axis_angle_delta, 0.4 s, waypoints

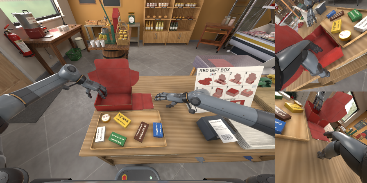R 508 -202 851, 11 17 -98, 52 83 20, 80, tips 17 39 123, 32 132 108, 6 139 113, -21 133 108. L 558 284 891, -1 0 -100, -5 100 1, 83, tips 17 1 123, 28 -95 127, 6 -101 125, -17 -101 121. Base. Head 0 46. Camera 131 0 1381, 70 0 -72, 0 -100 0

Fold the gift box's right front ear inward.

right position: 0.0 0.0 0.0; gripper: 8.1; thumb: 0.0 -0.1 0.0; index: -0.1 0.0 0.0; middle: 0.0 0.0 0.0; ring: 0.0 0.0 0.0
left position: 0.1 0.0 -2.3; rotation: -0.22 -0.98 -0.02 0.7; gripper: 6.9; thumb: 0.0 -1.0 0.0; index: 0.0 -0.2 -0.2; middle: 0.0 0.8 0.0; ring: 0.1 1.1 0.0
base: 0.0 0.0 0.0
